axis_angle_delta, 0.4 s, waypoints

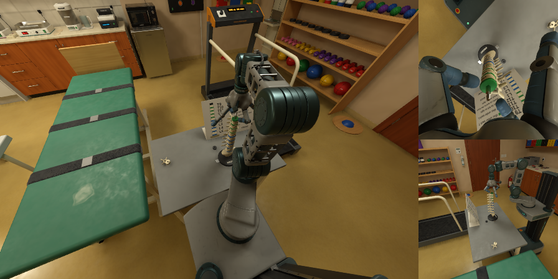R 440 -177 373, 0 0 -100, 100 7 0, 48, tips 0 -33 128, 124 0 138, 0 34 128, -124 0 138. Base. Head -22 52. Camera 10 135 855, 58 -23 -78, -37 -93 0

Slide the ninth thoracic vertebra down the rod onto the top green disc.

position: 0.2 1.2 7.4; rotation: 0.09 0.19 0.98 2.0; gripper: 4.8; thumb: 0.0 0.0 0.0; index: 0.0 0.0 0.0; middle: 0.0 0.0 0.0; ring: 0.0 0.0 0.0
base: 0.0 0.0 0.0
